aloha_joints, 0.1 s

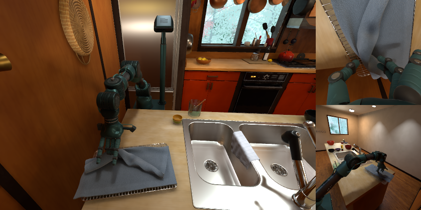R joints 2 44 56 0 74 0, 750 -22 1019, 11 0 -99, 99 -3 11, 46, tips 0 -33 144, 35 103 129, 12 31 146, -12 31 146, -35 102 129. Camera 1212 213 1552, -85 -5 -52, -7 100 0
[0.031, 0.764, 0.979, -0.002, 1.288, 0.005, 0.36, 0.000, -0.033, 0.144, 0.035, 0.103, 0.129, 0.012, 0.031, 0.146, -0.012, 0.031, 0.146, -0.035, 0.102, 0.129]

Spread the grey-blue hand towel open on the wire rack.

[0.024, 0.773, 1.008, 0.010, 1.269, 0.010, 0.37, 0.000, -0.033, 0.144, 0.035, 0.103, 0.129, 0.012, 0.031, 0.146, -0.012, 0.031, 0.146, -0.035, 0.102, 0.129]
